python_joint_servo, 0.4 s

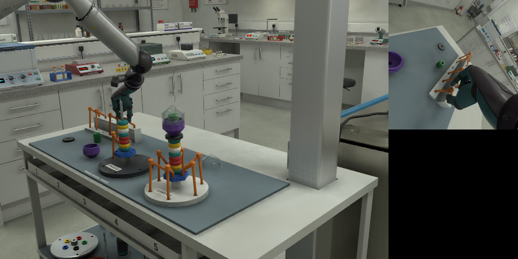R joints 18 70 8 64 33 61 -138, 620 -27 106, 14 2 -99, -17 98 0, 13, tips 15 27 124, 16 67 125, 6 44 74, -10 40 66, -21 39 59. Torso joints 900. Base. Camera -159 -1251 486, 64 71 -29, 73 -68 -3
arm.servo_j([0.322, 1.222, 0.141, 1.118, 0.582, 1.067, -2.411])
arm.gripper.move(0.013)
arm.move_thumb(0.015, 0.027, 0.124)
arm.move_index(0.016, 0.067, 0.125)
arm.move_middle(0.006, 0.044, 0.074)
arm.move_ring(-0.010, 0.040, 0.066)
arm.move_little(-0.021, 0.039, 0.059)
torso.move(0.900)
base.move(0.000, 0.000, 0.000)

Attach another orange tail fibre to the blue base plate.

arm.gripper.move(0.004)
arm.move_thumb(0.015, 0.033, 0.124)
arm.move_index(0.016, 0.059, 0.125)
